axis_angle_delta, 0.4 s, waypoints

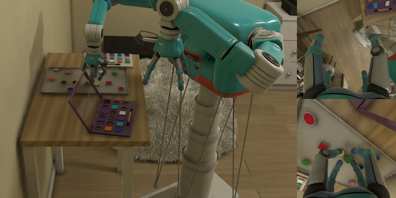R 382 -346 55, 0 0 -100, 79 -62 0, 33, tips 0 -23 123, 23 0 123, 0 23 124, -23 0 123. L 431 242 359, 0 0 -100, 0 -100 0, 126, tips 0 73 123, 73 0 123, 0 -73 123, -73 0 123. Base. Camera 1069 1075 911, -49 -70 -52, -84 54 6

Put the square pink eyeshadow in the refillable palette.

right position: 3.9 -15.4 -0.5; rotation: -0.90 0.05 -0.44 0.1; gripper: 3.2; thumb: 0.0 0.0 0.0; index: -0.1 0.0 0.0; middle: 0.0 -0.1 0.0; ring: 0.1 0.0 0.0
left position: 0.0 0.0 0.0
base: 0.0 0.0 0.0
